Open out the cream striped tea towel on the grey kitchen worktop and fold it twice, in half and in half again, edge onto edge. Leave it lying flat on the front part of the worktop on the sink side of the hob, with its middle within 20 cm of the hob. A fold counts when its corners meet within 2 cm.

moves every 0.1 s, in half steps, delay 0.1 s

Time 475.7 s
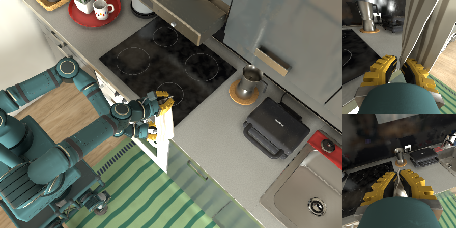C564 R504737378580534550553500415000e408701294 L499819382599514500499507400001e397784441

hold
hold
hold
hold
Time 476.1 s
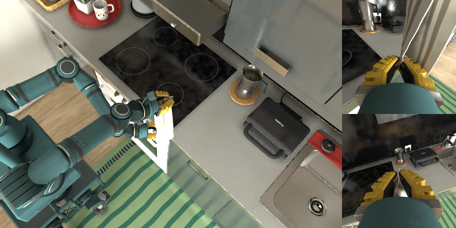C564 R504737378580534550553500415000e408701294 L499819382599514500499507400000e397784441

R511504488504502505500e505506496 L501498498504500500500
R525510475510504507500 L502496496510500503500
R543520455518506512500 L504492493520498506500
R555526441525508516500 L505490491528498508500
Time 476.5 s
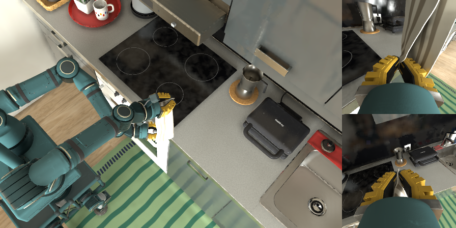C564 R507738375580534550552504414000e409702294 L499818382599515500499510401000e397782440

R555526441525508516500 L505490491528500508500
R549522447522508514500 L504492493523500508500
R543518455519508510500 L503492495520498506500
R544522451520508513500 L503492495522498505500
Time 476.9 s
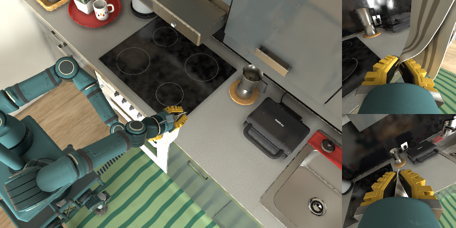C564 R517743364579534551545524414001e413703292 L500816380598520504498528404000e400774436

R553528444524508515500 L505492491526498507500
R558534438525510516500 L503492490527498510500
R560544435528510520500 L501490489529496513500
R561554433530512521500 L501488489533494515500
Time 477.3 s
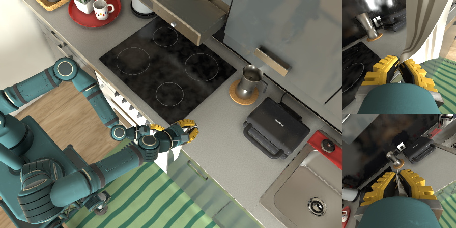C564 R528749354578534552537542417001e421710284 L500815378597523509498544410000e401767430

R561566433532512524500 L500486487536494517500
R561574433532512524500 L499488486537492520500
R559574436531512523500 L498488487536490522500
R558574438532514524500 L498488487538490523500
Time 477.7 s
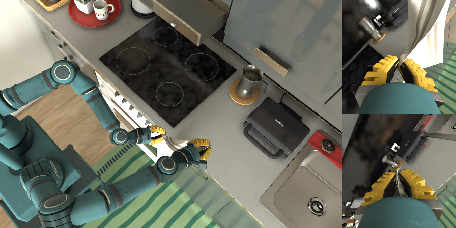C564 R540761340577535554522564426001e431721276 L500812376593531519495564423000e403758421

R555578443532514524500e546564473 L501490489539496521500
R553586449532514524500e546572473 L504492493539500521500
R544592460532514524500e544572478 L508496498539506521500
R538600468532514524500 L512496499538514523500
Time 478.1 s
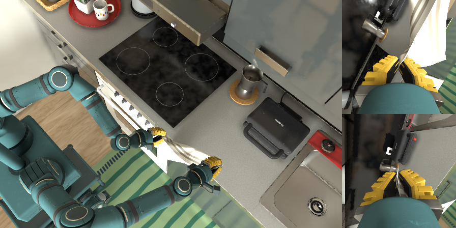C564 R552778329576536555503581442001e441734271 L500810374587538532486581443000e405752410

R534602475532514524500 L516498504538518523500
R534600480531514523500 L520500506538520523500
R534588491525512520500 L528504515532518517500
R535576503518510517500 L536508526524516511500
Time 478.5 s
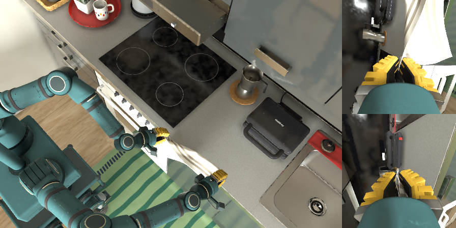C564 R560799323575537556483591463001e450750268 L504810374584542533467589470000e405749405

R538564518513506514500 L549512540516516504500
R539552525509504509500 L558514549509514500500
R537542529506502506500 L560514553504514497500
R532538529504502505500 L557516554502514496500
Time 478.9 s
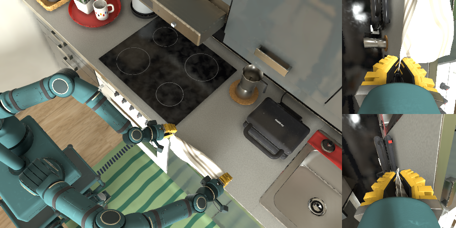C564 R567812326573538556472592474001e458760274 L513812381586542530461591485000e407753406

R529528527503502504500 L555514550502512496500
R525522525 L551516545502510496500
R521518520 L544516540500510496500
R518518521 L544516542501510494500
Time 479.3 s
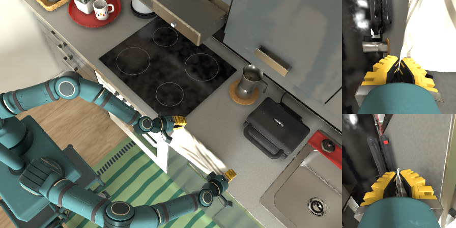C564 R573819331573539557470592476001e464765281 L524815392589540523461592490000e409762408

R520516522503500499500 L544514542501510494500
R519516524 L544516540500508496500
R519516519 L543516539500508496500
R518514521 L540516535500508496500
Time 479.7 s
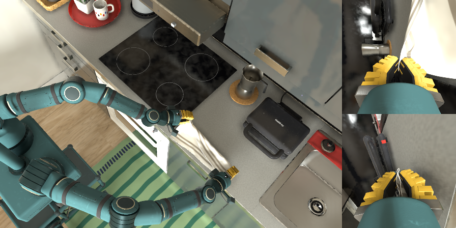C564 R577822336573538557470593477001e467770286 L533818400591537518464593493000e411772407

R514510517 L532510529500506496500
R509506512 L522506519499504497500
R505504503 L512502507
L504500502501502498500
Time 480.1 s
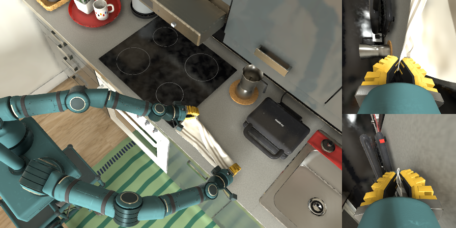C564 R580824339573538557470593477001e470773290 L540821406593535513466594495000e413782403

hold
hold
hold
hold
